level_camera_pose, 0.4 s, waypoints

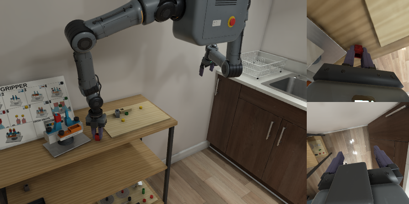R 423 611 1676, 3 95 31, 82 -21 54, 94. L -261 749 1015, 0 100 0, 100 0 -9, 23. Base. Camera 775, 2 47 88, 100 -4 0
R606653669503595531582479554094 L435687504500600500600500491023 B500500500

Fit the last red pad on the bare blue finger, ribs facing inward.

L434677504500600500600500492000
